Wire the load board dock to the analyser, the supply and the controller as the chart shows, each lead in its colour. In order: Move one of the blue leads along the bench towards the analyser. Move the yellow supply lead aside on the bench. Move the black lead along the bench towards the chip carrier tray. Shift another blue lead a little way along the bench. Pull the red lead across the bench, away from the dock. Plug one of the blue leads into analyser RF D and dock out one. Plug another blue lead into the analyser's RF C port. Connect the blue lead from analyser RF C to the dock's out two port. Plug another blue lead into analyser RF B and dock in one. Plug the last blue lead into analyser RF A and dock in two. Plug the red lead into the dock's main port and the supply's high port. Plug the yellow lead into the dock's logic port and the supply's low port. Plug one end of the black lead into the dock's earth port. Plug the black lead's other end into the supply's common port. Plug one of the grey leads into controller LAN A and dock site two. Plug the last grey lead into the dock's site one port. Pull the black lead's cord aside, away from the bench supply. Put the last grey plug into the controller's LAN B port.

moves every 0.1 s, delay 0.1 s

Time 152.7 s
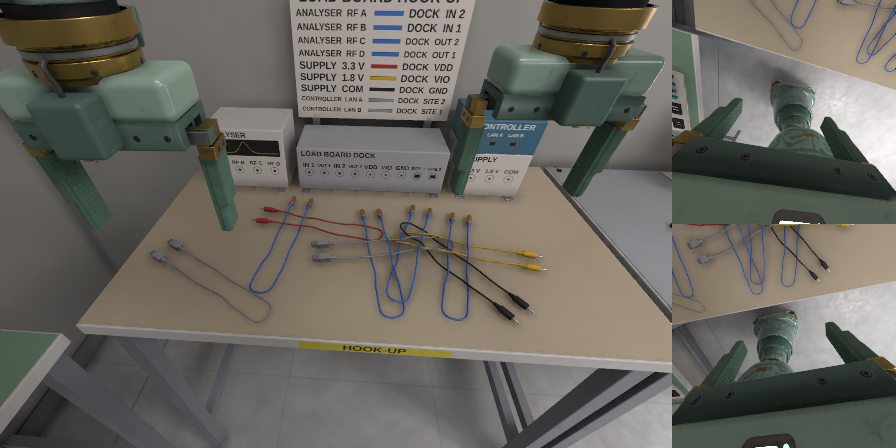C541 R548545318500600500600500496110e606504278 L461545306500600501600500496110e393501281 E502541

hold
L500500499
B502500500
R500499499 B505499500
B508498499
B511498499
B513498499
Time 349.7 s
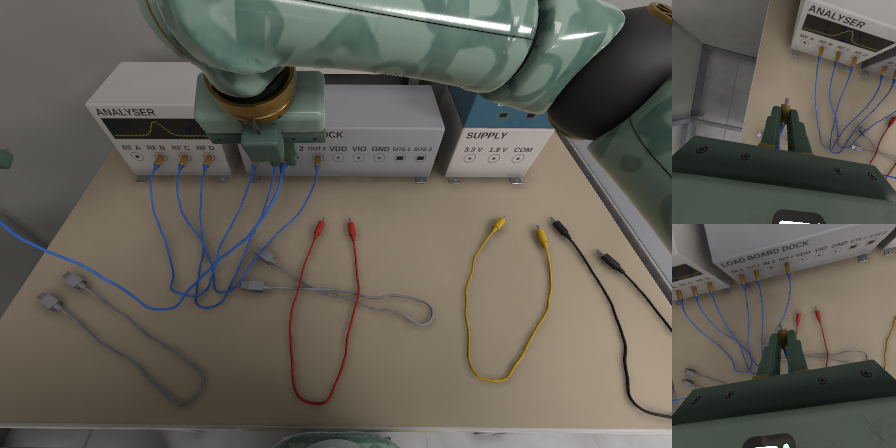C553 R484565327500591540600500500011e554530309 L395565327500591541600500500011e361534242 E500554

hold
hold
R500505504 L501504505
R499511510 L503511511
R498521521 L505521522
R497530531 L507530532
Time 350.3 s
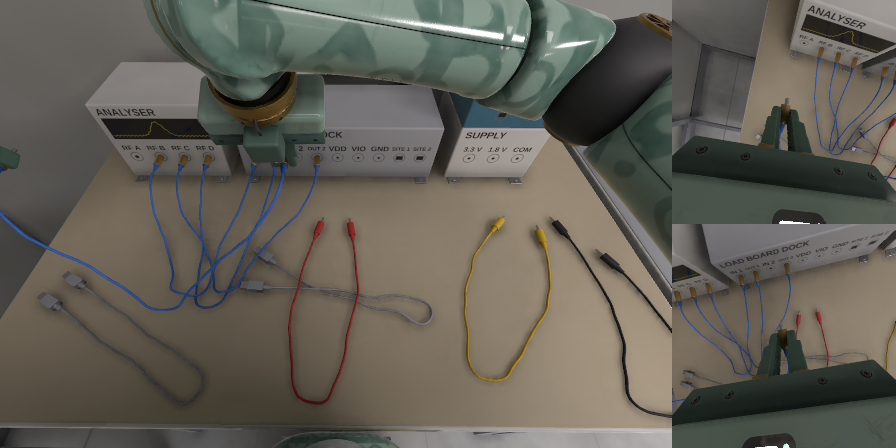C553 R484567329500591540600500500011e554533309 L395567329500591540600500500011e361534244 E500554

R496539539e493546496 L508538541
R496544544 L510543547
R496546545 L510545547
R496545542 L509544544
R497540534 L507539536
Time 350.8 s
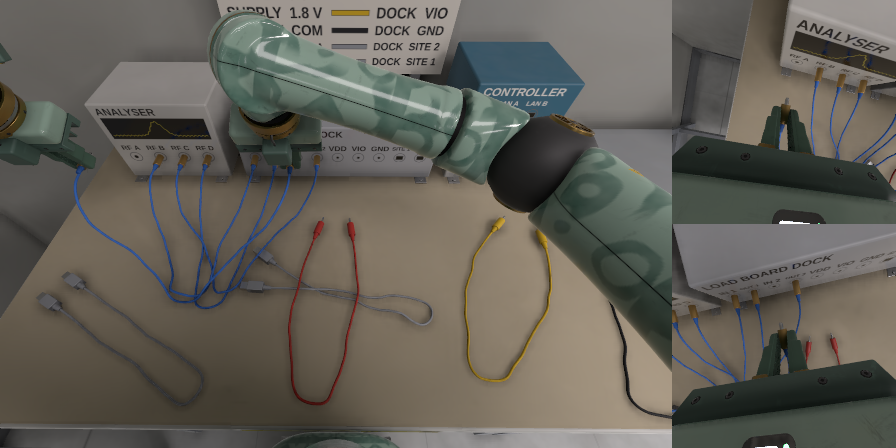C553 R482587349501592539600499500011e549553306 L400587350500592539600499500011e367539263 E500554

R499532525 L505532527
R499522515 L502522516
R500513508 L501514508501501501500
R500505502 L500506502
R500501500 L500501500
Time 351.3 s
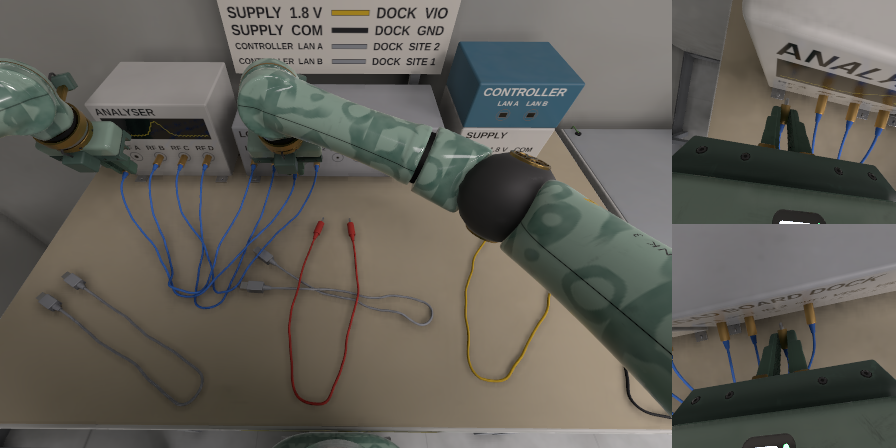C553 R482603361501591540600499500011e544560304 L402603363500592540600500500011e373546273 E500554

hold
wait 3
R499499499 L499499500
hold
hold
hold
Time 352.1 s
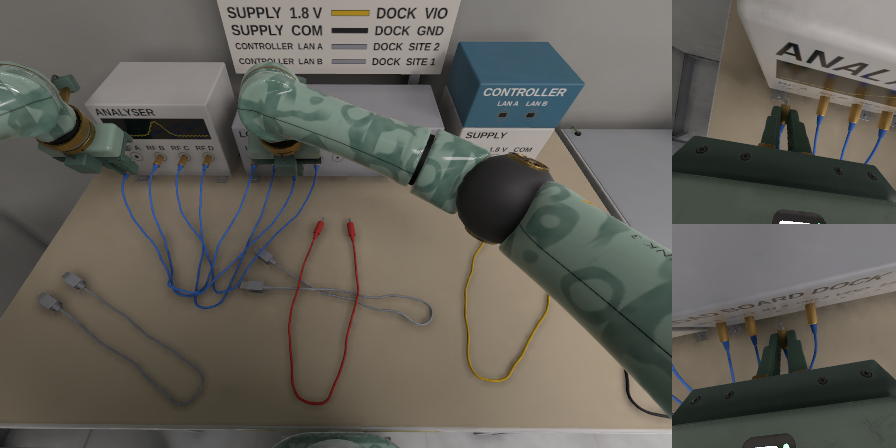C553 R481603361500591541600500500011e543560304 L402603363500591540600500499011e373546274 E500554

R501499503 L501498502499499500500
R501499506 L501497504498499500500
R501499509499500501500 L501497507498500500500
R501499510 L501498509498500500500
R500499511 L500499510
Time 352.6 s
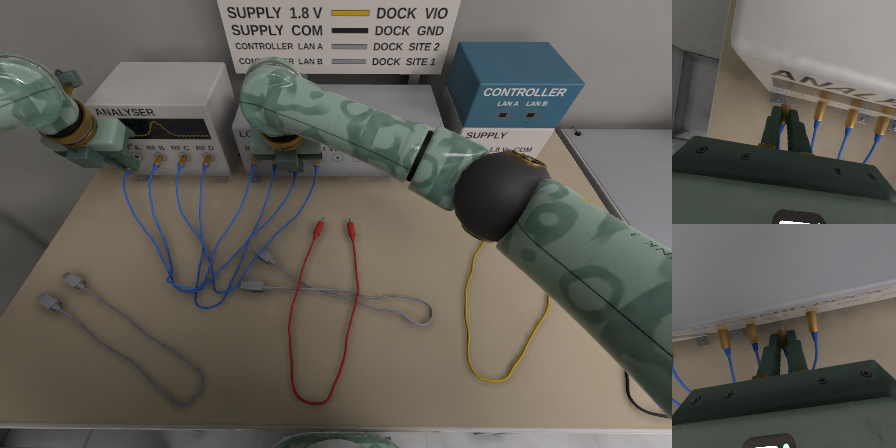C553 R482603364500592540600500500011e542559304 L402603365500593538600500500011e375546276 E500554

R500499510 L500499510
R500499510 L499500510
R500499511 L499500510
R500500510 L499500510
L499500509
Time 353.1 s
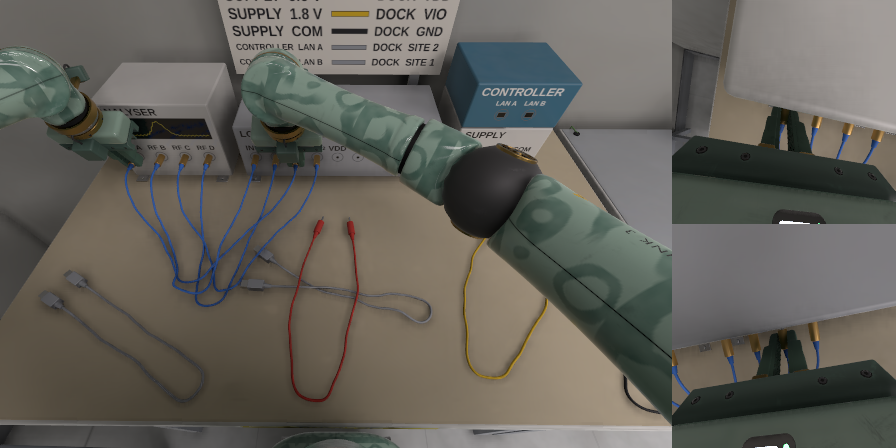C553 R482603369500592539600500500011e539557305 L402602369500593536600500500011e378546281 E500554

R500501502 L499500504
R501501498 L499500499e496496496
R501500498 L499500498
R501500498
hold
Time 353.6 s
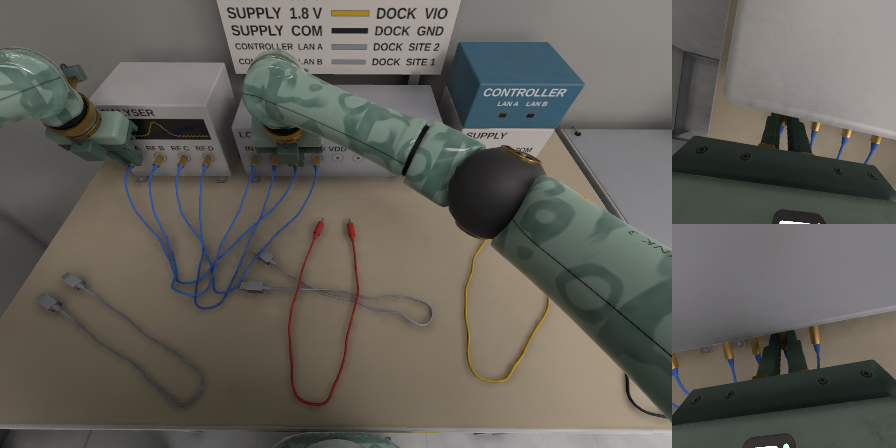C553 R482603368499592540600501500011e540558303 L402602368500593537600500500011e377545279 E500554

L500500499
hold
L500500500
L499500502501500500500
L499500504502501501500
L499500506502500501500
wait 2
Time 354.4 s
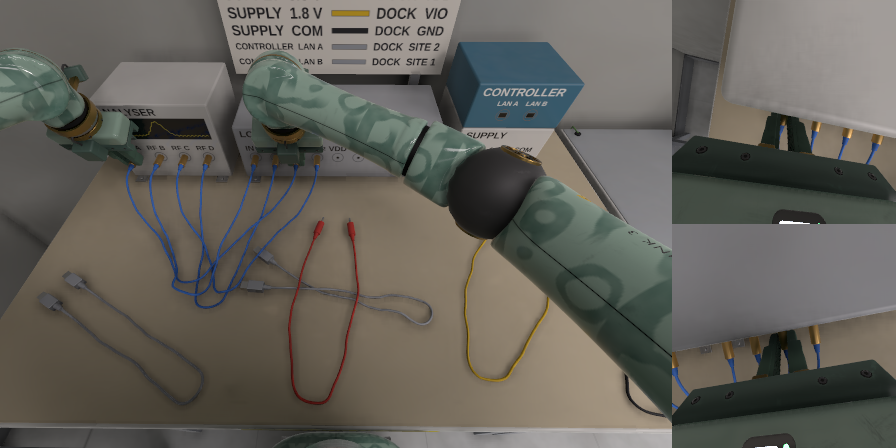C553 R482603368499591541600501500011e540558304 L402603369500592538600500499011e377546280 E500554

L499499500502500500500
L499499496
L499499495
hold
L500499496
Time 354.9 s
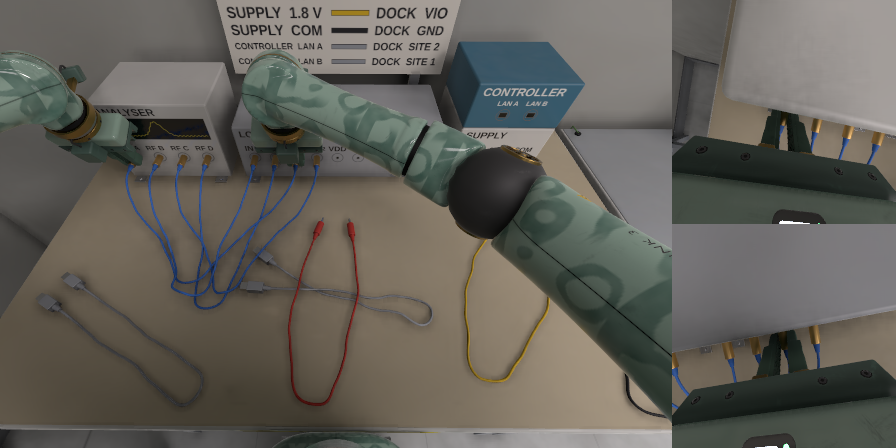C554 R482603367499592540600501500011e540558303 L402603368500591540600500499011e377546278 E500554

hold
R500499499500500500500 L500499499500500500500
hold
hold
hold
R500499499 L500499499
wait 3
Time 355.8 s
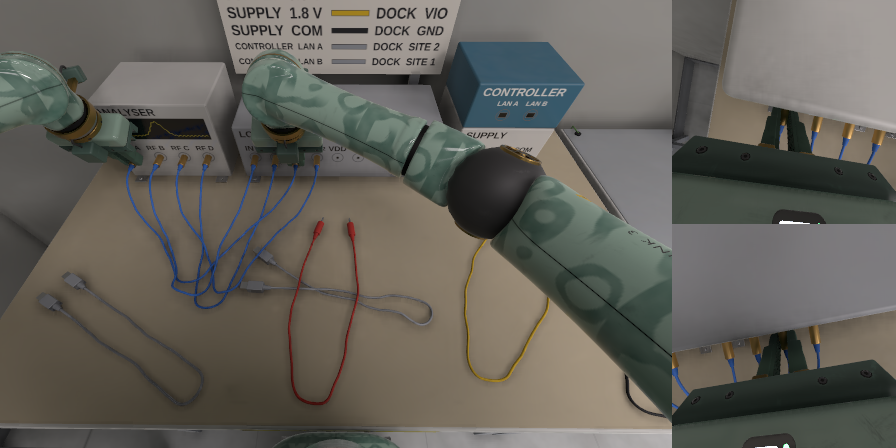C553 R482603368499592540600501500011e540558303 L402603369500591541600500499011e377546278 E500554

R500499499500500500512 L500499499500500500512
hold
hold
R501497498 L500497498
R501494496 L500492494499500500500
